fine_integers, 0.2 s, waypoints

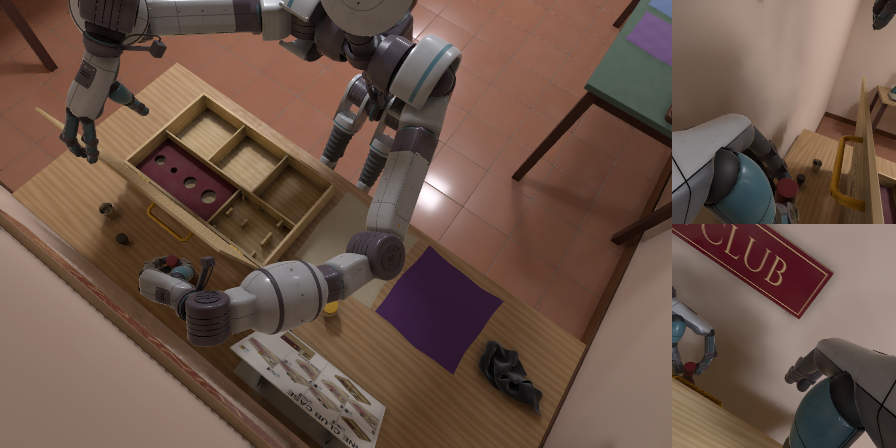R 709 -203 1420, 0 0 -100, 100 0 0, 119, tips 21 -14 152, 30 130 154, 6 130 155. L 825 -3 1203, -50 -41 -76, -64 77 0, 18, tips 22 -41 152, 30 -80 154, 5 -77 153. Base. Camera 906 425 2197, -36 -18 -91, -59 80 8
70927,-20341,141950,-22219,-22195,1,11900,2128,-1351,15193,2995,12959,15360,573,13026,15450,82518,-317,120261,8310,-23209,3069,1752,2236,-4074,15178,2978,-7998,15422,542,-7735,15277,0,0,0

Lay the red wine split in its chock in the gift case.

70871,-20322,141987,-22219,-22198,-5,11900,2125,-1344,15195,2996,12954,15362,572,13019,15452,82315,282,123563,8294,-23196,3075,278,2839,-7007,14052,2908,-5584,14525,611,-6960,14948,9,-1,-2
